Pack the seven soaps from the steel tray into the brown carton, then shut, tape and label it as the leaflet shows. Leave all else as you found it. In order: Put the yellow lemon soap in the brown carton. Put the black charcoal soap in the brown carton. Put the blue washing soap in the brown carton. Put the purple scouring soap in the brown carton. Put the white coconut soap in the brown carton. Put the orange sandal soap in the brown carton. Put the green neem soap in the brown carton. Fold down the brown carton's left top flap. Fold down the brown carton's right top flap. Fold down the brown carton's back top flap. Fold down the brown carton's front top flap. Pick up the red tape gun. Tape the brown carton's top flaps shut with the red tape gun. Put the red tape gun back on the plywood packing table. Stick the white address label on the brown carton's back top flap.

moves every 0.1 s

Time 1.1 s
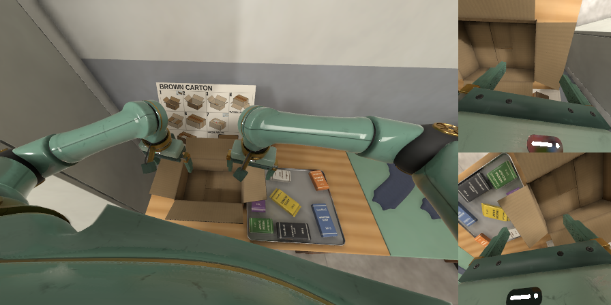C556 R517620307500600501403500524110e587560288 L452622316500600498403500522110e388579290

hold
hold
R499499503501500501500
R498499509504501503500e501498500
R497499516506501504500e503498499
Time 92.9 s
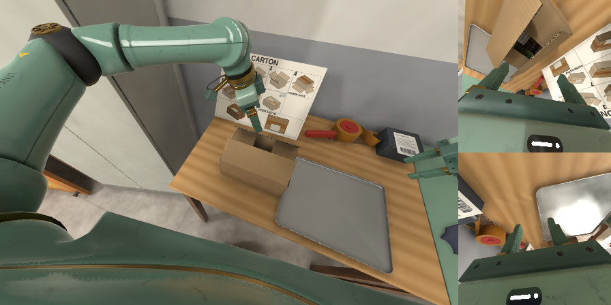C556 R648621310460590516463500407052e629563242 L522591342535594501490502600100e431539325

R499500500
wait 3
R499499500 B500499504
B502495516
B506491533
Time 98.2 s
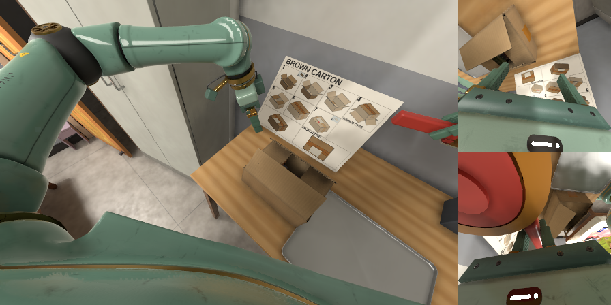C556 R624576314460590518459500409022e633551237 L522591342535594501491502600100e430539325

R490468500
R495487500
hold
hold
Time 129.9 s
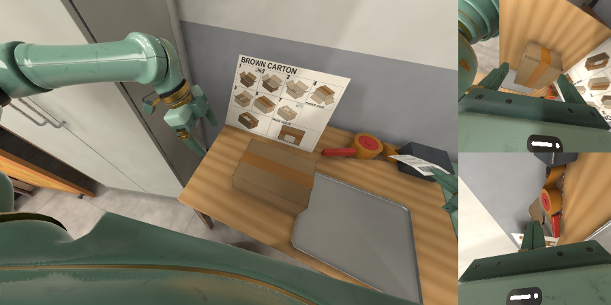C556 R649609303491531595503595469000e636542201 L488591322538592489524501597100e395541310

R440481491497477501500
R440481492497476502500
R440481492496476502500
R441480491496477501500
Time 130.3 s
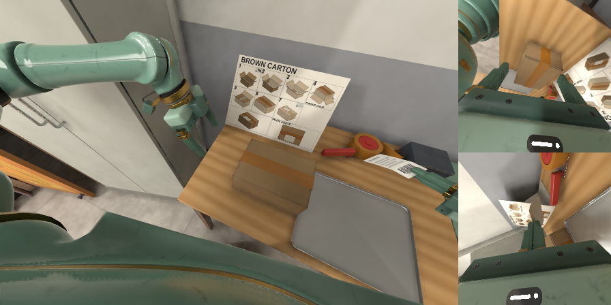C556 R624601300461535585512594467000e635533200 L488591322538592489524501597100e395541310

R442481491497477501500
R442483492497477501500
R441485493496477501500
R440487494496476501500e503513507
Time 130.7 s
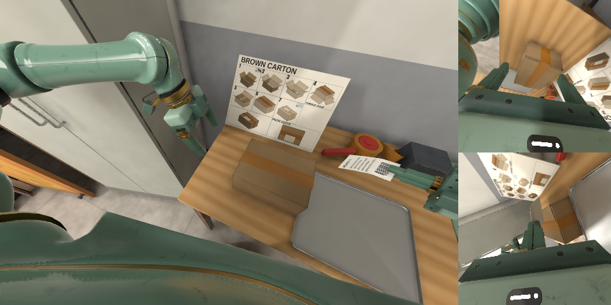C556 R600594297436538567522592468000e635529201 L488591322538592489524501597100e395541310

R441493495497477501500e504530507 Le500499500
R443498495499480501500
R446506497501486500500
R449513499503491499500
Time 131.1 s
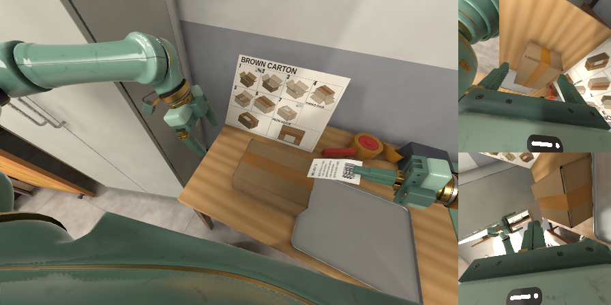C556 R575594296420539546529592473000e636547203 L488591322538592489524501597100e395540310

R451519502504494499500
R452524505504494499500
R452526506505494498500
R455525504504495498500
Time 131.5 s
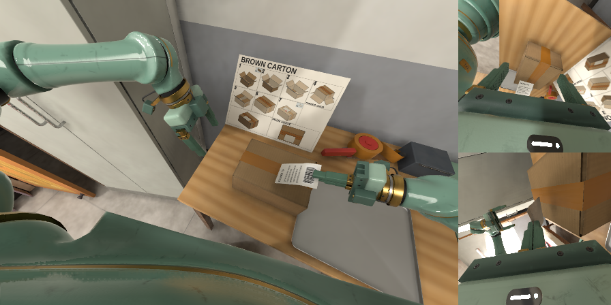C556 R555604298417538541533593482000e631570209 L488591322538592489524501597100e395540310

R470516501502497499500
R489506500
hold
hold
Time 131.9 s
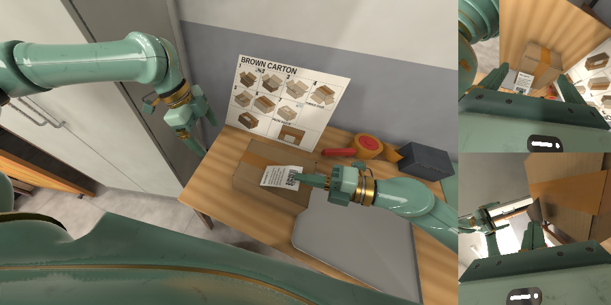C556 R547608298416538539534593485000e628576213 L488591322538592489524501597100e395540310

hold
hold
hold
R500501499
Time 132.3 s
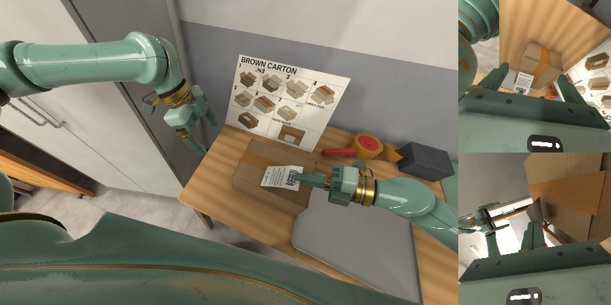C556 R548608298416538539534593485000e629575213 L488591322538592489524501597100e395540310

hold
hold
hold
R498506500 L519508495501503504460
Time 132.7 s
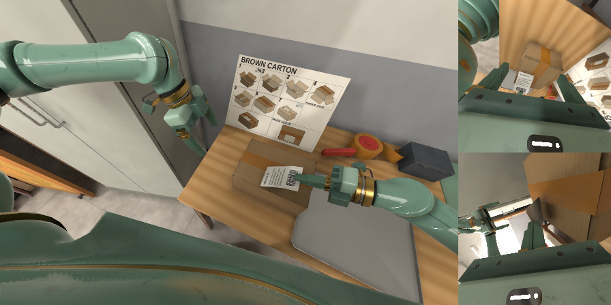C556 R548608298416538539535593485000e629576213 L489592322537592489524501597100e395540310

R496513501 L538518490503505508460
R497517502 L547523488504506509460
R497517501 L546524488504506509469
R495516500 L545525488503506509500
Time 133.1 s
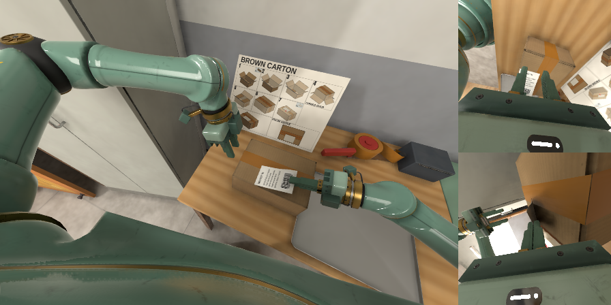C556 R546615299416538539534593485000e626580214 L508602317524597491533501594030e418541322

R496515501 L546526488504506509500
R499510501 L545527488504506508500
L541528488503505507500
L530532489502503504500
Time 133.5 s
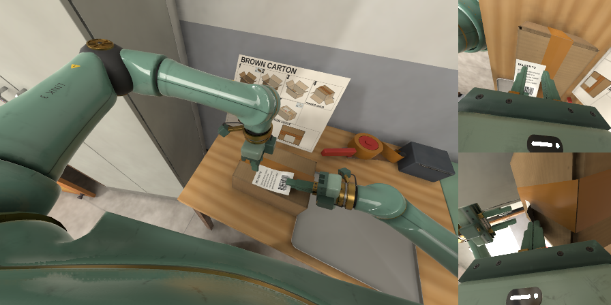C556 R545619299416538539534593485000e624582214 L526613312511599494540501591030e445545325

L517534491
L507528494
L502517496
L500508498
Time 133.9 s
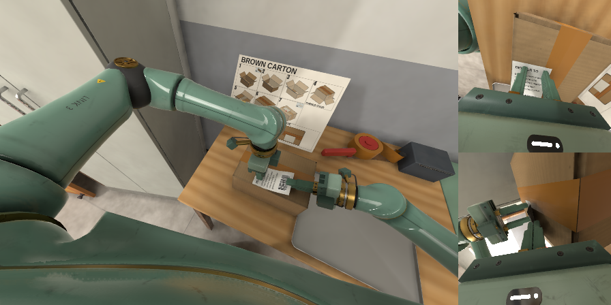C556 R545619299416538539535593485000e625582214 L529623310511599495541500591030e452552324

L500505499500500500500
hold
hold
R500500499500500500514
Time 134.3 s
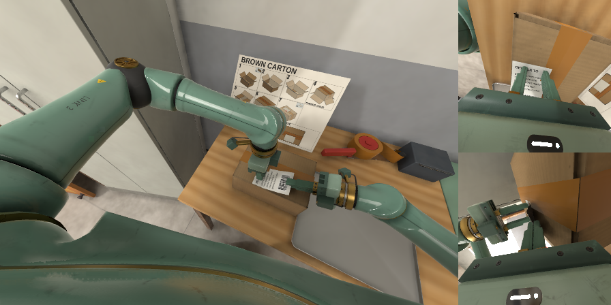C556 R545619299416538539535593485001e625582214 L529623310511599495541500591030e452552324

R500500499500500500512
hold
hold
R502499500
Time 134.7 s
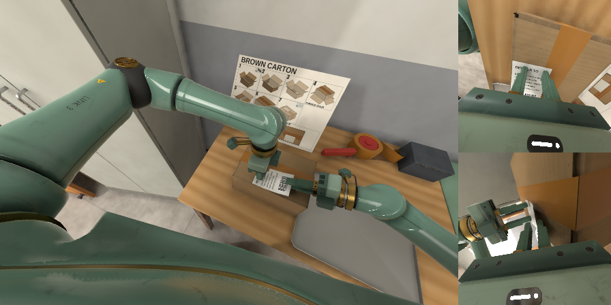C556 R545619299416538539535593485012e625582214 L529623310511599495541500591030e452552324

R509497496
R518495492
R526492489
R531489487 L500503499
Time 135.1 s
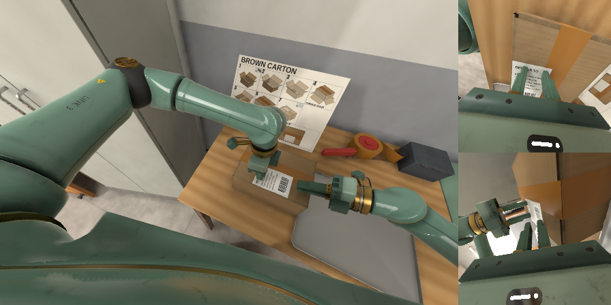C556 R553616295416538540535593485012e627577210 L529623310511599495541500591030e452552324

R538483484 L503496497
R543479481 L508489495
R545477481 L517490491
R546478482 L522499489
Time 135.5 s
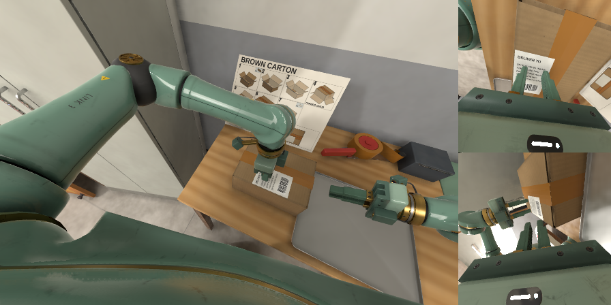C556 R572608288416538540535592485012e633559201 L534620307511599494541501591030e455550324

R545479483500499501500e512422510 L517508491
R541480484e505425519 L507511496
R529485491 L501507499
R511493496 L500502499
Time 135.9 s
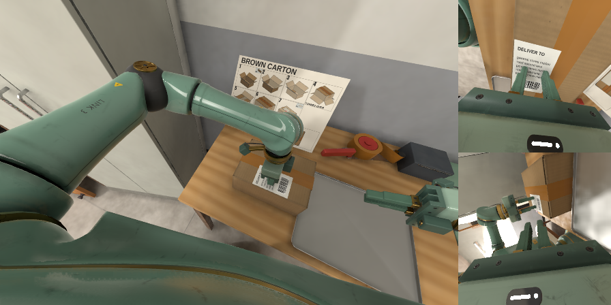C556 R586601283416538539534593485012e636532206 L538623306511599494541501591030e461552322

L503496497
R500500500500500500500 L507489495
L516490492
L523497488
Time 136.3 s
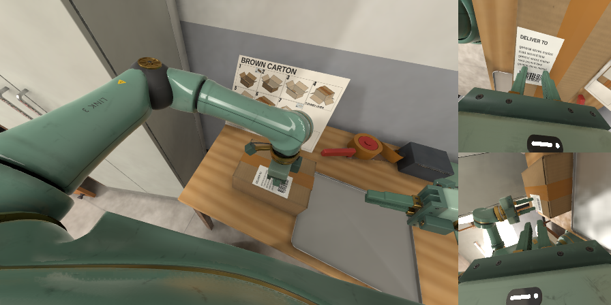C556 R586601282416538539534593485012e636532206 L542620303511599494541501591030e464551322

L519506490
L510510496
L502507500
L499503500
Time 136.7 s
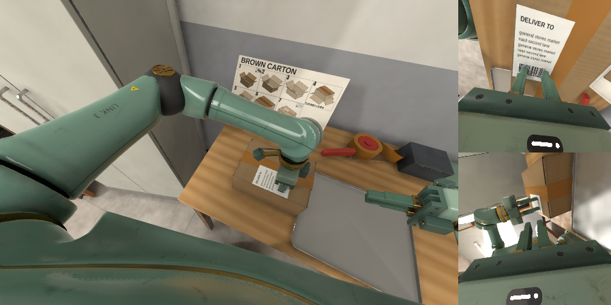C556 R586601282416538539534593485012e636532206 L546623302511599494541501591030e469553319

hold
hold
R500500500500500500540 L498488500
R500500500500500500540 L495474501500500500540
R500499499500500500530 L486465505500500500540
